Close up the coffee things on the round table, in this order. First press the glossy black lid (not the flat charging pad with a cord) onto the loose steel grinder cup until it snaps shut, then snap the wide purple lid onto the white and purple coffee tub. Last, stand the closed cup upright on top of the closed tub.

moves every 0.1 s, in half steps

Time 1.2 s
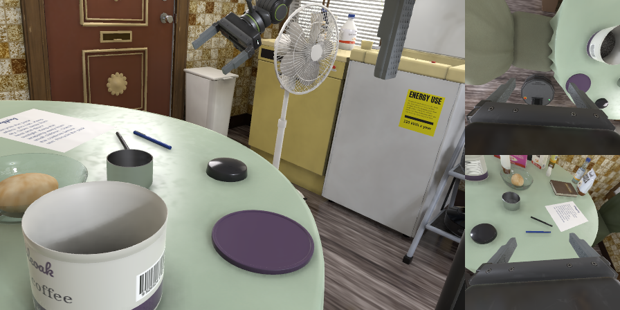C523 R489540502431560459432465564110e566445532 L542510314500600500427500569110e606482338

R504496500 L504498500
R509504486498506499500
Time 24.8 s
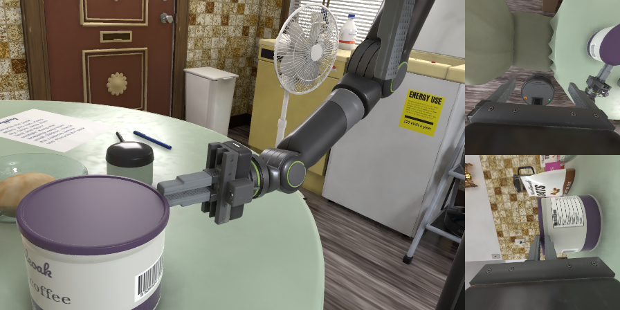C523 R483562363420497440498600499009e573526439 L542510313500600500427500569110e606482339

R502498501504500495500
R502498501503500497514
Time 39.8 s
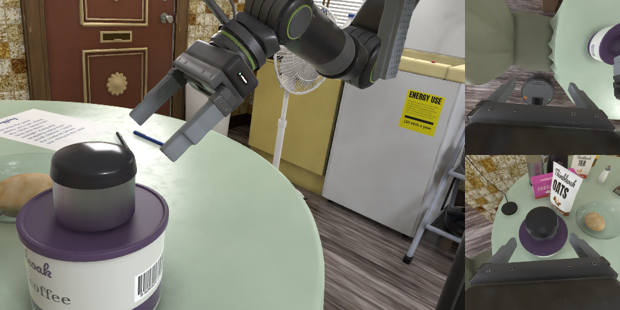C523 R480540358436568465452500588110e561521432 L542510314500600500427500569110e606482339

R520476510
hold
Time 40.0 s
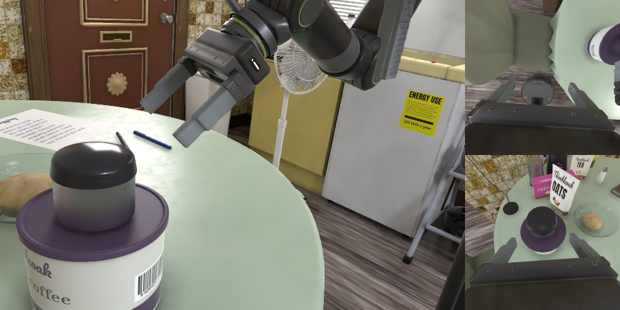C523 R483536359436568465452500588110e562521433 L542510313500600500427500569110e606482339

hold
hold
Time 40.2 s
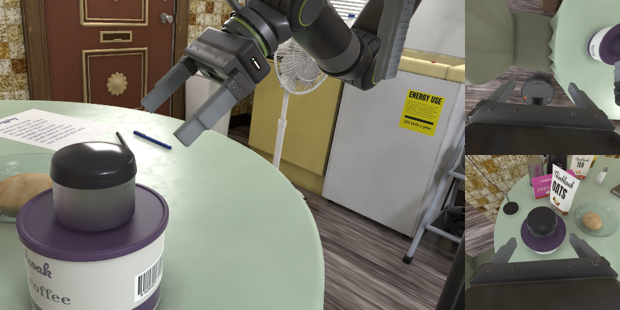C523 R483536359436569465452500588110e562521433 L542510313500600500427500569110e606482339

hold
hold
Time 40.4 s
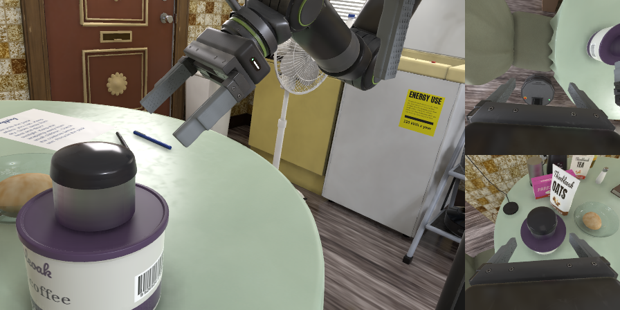C523 R483536359436569465452500588110e562521433 L542510313500600500427500569110e606482339

hold
hold
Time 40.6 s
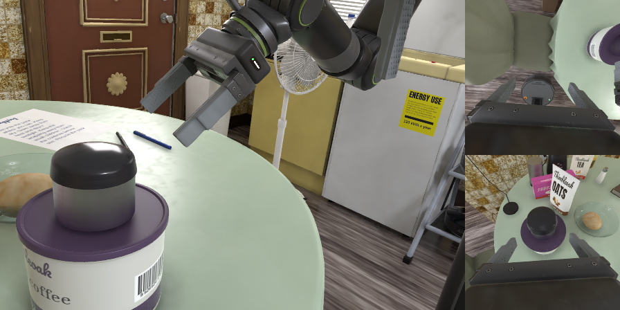C523 R483536359436569465452500588110e562521433 L542510313500600500427500569110e606482339

hold
hold
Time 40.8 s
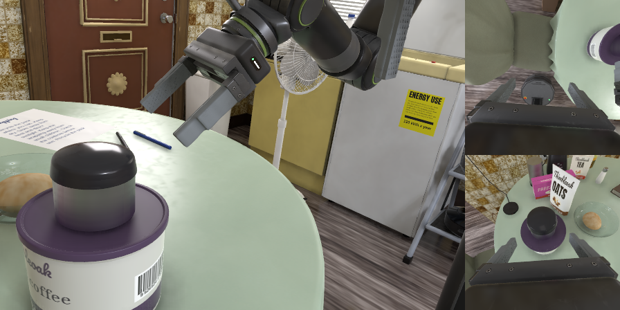C523 R483536359436569465452500588110e562521433 L542510313500600500427500569110e606482339

hold
hold
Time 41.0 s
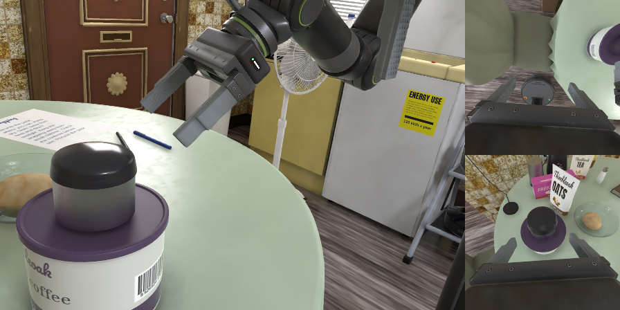C523 R483536359436569465452500588110e562521433 L542510313500600500427500569110e606482339

done
